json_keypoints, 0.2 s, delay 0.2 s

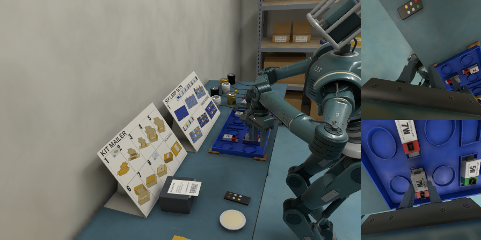R 374 100 847, 0 0 -100, -1 -100 0, 32. L 310 335 973, 0 0 -100, 70 -71 0, 39. Base. Camera 178 1319 1605, 37 -80 -47, -92 -37 -10
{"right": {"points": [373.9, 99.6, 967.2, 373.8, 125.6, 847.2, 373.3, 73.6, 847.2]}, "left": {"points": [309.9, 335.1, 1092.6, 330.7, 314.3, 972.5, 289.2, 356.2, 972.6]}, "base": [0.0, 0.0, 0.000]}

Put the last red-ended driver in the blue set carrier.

{"right": {"points": [372.1, 100.1, 957.4, 373.4, 123.1, 837.4, 373.0, 76.8, 837.4]}, "left": {"points": [309.9, 335.0, 1092.9, 330.7, 314.2, 972.9, 289.2, 356.2, 972.9]}, "base": [-0.1, 0.0, 0.000]}
